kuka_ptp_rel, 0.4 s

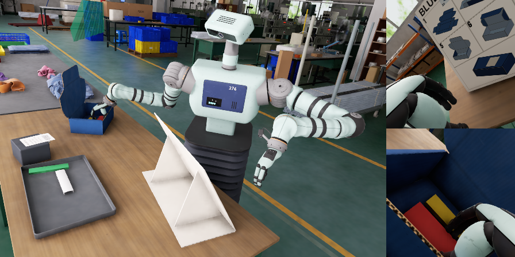R joints -38 15 68 114 62 -83 44, 7 -662 828, -1 0 -100, 26 -97 0, 31, tips 13 17 104, 18 60 105, 3 61 105. L joints 56 73 -49 129 77 -78 71, 461 192 942, 0 0 -100, -93 38 0, 32, tips 12 -17 104, 18 -61 105, 4 -62 105. Torso joints 231. Base. Camera 1299 93 1462, -90 -16 -40, -22 97 10

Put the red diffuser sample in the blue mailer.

R: GRIP(36.2)
R: SET_thumb({thumb_x -1.3, thumb_y -12.1, thumb_z 2.1})
R: SET_index({index_x 0.1, index_y 8.7, index_z 1.1})
R: SET_middle({middle_x 0.0, middle_y 6.4, middle_z 1.2})
L: GRIP(31.8)
